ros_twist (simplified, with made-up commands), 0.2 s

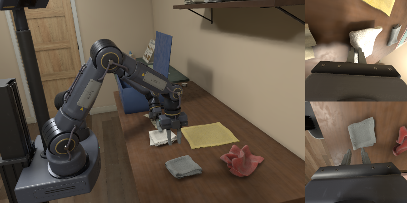R 500 -144 162, 0 0 -100, 100 -1 0, 30. L 522 241 35, 0 -62 -78, 0 -78 62, 10. Base. Camera 231 -1137 711, 18 93 -33, 97 -21 -8

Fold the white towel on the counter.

right_twist: {linear: {x: 0.000, y: 0.000, z: 0.000}, angular: {x: 0.00, y: 0.00, z: 0.00}}
right_gripper: {position: 0.030}
left_twist: {linear: {x: 0.001, y: 0.005, z: 0.009}, angular: {x: 0.00, y: 0.00, z: -0.02}}
left_gripper: {position: 0.030}
cmd_vel: {linear: {x: 0.000, y: 0.000}, angular: {z: 0.00}}
